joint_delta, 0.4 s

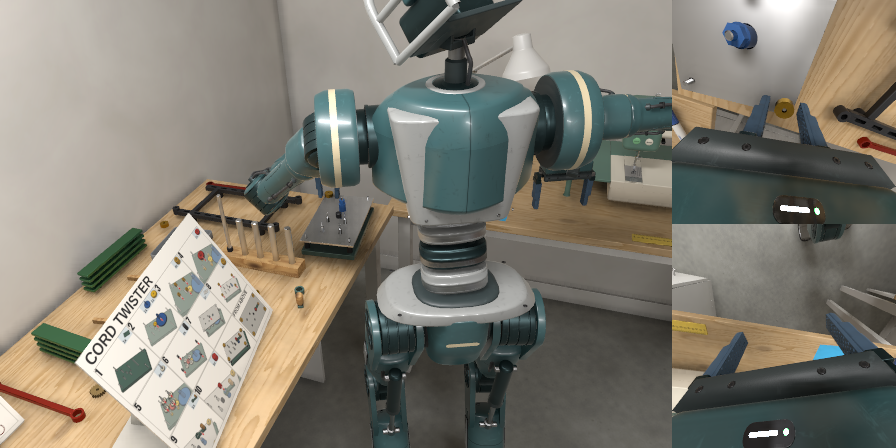R joints 65 88 -92 135 -110 72 -130, 274 -332 111, 0 0 -100, 0 100 0, 110. L joints 37 33 -38 87 47 -100 16, 491 249 61, 0 -1 -100, 24 97 0, 39. Torso joints 447. Base. Camera -903 210 869, 84 2 -55, -3 -100 -7

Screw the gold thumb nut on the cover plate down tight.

L500500500500500500500492 B500500500
